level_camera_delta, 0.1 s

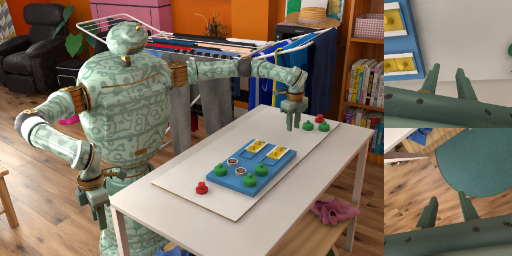R -303 680 853, 0 100 0, 55 0 -83, 41. L 376 689 1408, 0 100 0, 83 0 56, 32. Base. Camera 786, -3 43 90, 100 6 0

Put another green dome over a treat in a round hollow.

L532505545500500500500 B500500500
